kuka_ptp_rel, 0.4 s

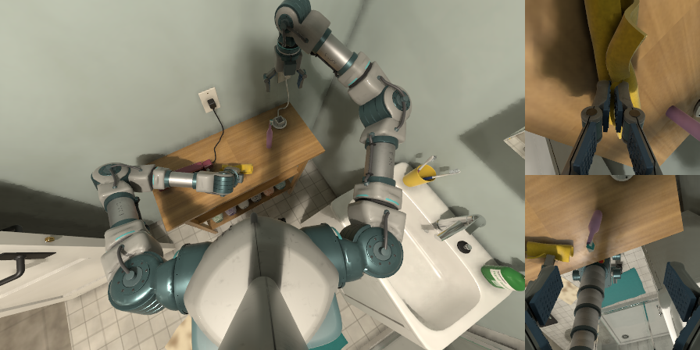R joints 98 27 -73 78 -88 111 -128, 553 -152 1155, 0 0 -100, 0 -100 0, 96. L joints 73 34 -106 129 -151 78 -1, 394 57 859, 50 -16 -85, 81 -25 53, 3. Torso joints 388. Base. Head -8 69. Camera 58 -8 1665, 35 -5 -93, -14 -99 0

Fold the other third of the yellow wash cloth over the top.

L: PTP_REL {A1 -4.09, A2 -1.92, A3 -0.80, A4 1.44, A5 -9.23, A6 7.65, A7 8.53}
L: GRIP(4.9)
